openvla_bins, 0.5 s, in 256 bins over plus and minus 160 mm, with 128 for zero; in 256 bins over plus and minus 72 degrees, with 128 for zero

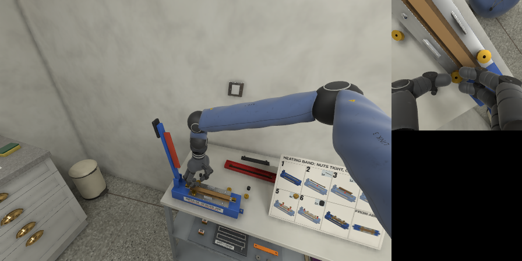R 13 265 849, 0 84 54, -89 25 -39, 12, tips 0 -21 158, 15 13 160, -15 14 160. Camera 765, 0 -84 -54

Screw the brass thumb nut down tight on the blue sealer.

128 128 128 128 207 178 0 128 128 128 128 128 128 128 128 128
